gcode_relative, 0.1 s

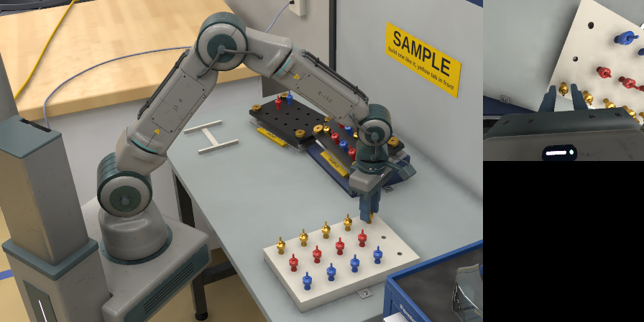R 386 -420 863, 0 1 -100, -100 4 0, 29. Base. Camera -668 -939 1782, 64 53 -55, 60 -80 -7

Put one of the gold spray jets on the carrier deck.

G91 G1 X-0.2 Y0.0 Z-2.8
